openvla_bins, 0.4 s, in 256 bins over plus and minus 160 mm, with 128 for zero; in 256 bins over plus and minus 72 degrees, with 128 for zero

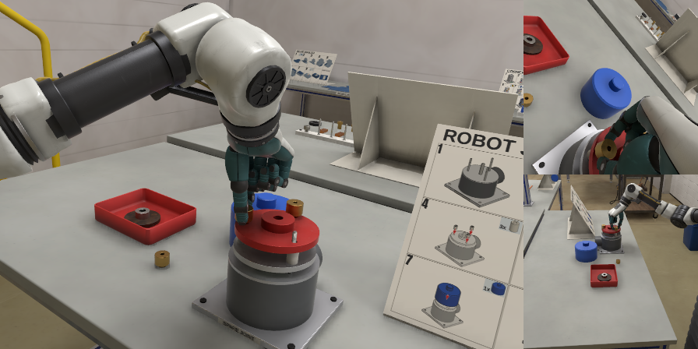R -23 48 569, -8 94 32, 22 -30 93, 8, tips 14 31 124, 16 64 125, 7 44 66, -10 41 58, -21 40 53. Base. Camera 387, 8 -94 -33

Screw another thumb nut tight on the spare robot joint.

127 128 128 124 183 148 0 128 128 128 128 128 128 128 129 125 128 129 127 127 130 126 128 128 128
